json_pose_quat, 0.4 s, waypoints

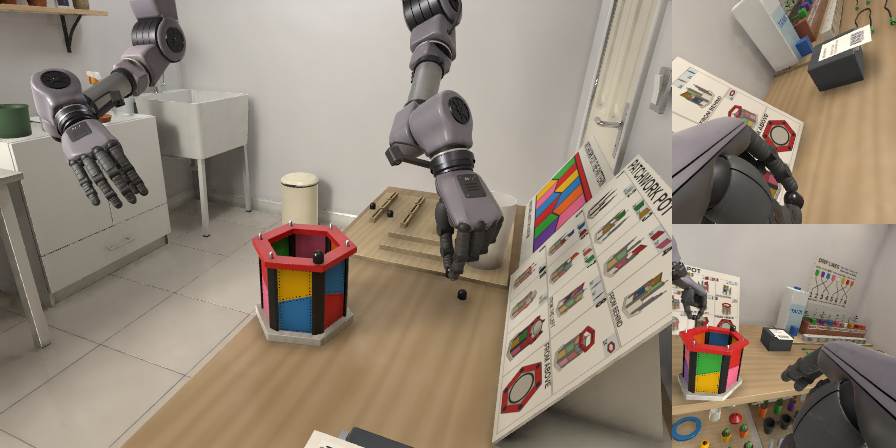R 349 12 183, -17 43 -89, 63 73 24, 96, tips 15 -12 123, 26 105 124, 5 106 125, -16 106 122, -40 102 103. L 270 537 119, 0 1 -100, -78 -63 0, 2, tips 14 -34 124, 22 -60 126, 5 -44 64, -12 -42 57, -28 -39 52. Base. Camera 865 594 426, -85 -35 -39, -39 92 2
{"right": {"position": [0.349, 0.012, 0.183], "rotation": [0.153, -0.315, -0.918, -0.184], "gripper": 0.096, "thumb": [0.015, -0.012, 0.123], "index": [0.026, 0.105, 0.124], "middle": [0.005, 0.106, 0.125], "ring": [-0.016, 0.106, 0.122], "little": [-0.040, 0.102, 0.103]}, "left": {"position": [0.270, 0.537, 0.119], "rotation": [0.003, -0.903, 0.430, 0.002], "gripper": 0.002, "thumb": [0.014, -0.034, 0.124], "index": [0.022, -0.060, 0.126], "middle": [0.005, -0.044, 0.064], "ring": [-0.012, -0.042, 0.057], "little": [-0.028, -0.039, 0.052]}, "base": [0.000, 0.000, 0.000]}

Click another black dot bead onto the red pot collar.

{"left": {"position": [0.272, 0.530, 0.173], "rotation": [0.002, -0.864, 0.504, 0.000], "gripper": 0.000, "thumb": [0.016, -0.041, 0.123], "index": [0.022, -0.053, 0.124], "ring": [-0.011, -0.041, 0.058], "little": [-0.027, -0.038, 0.053]}}
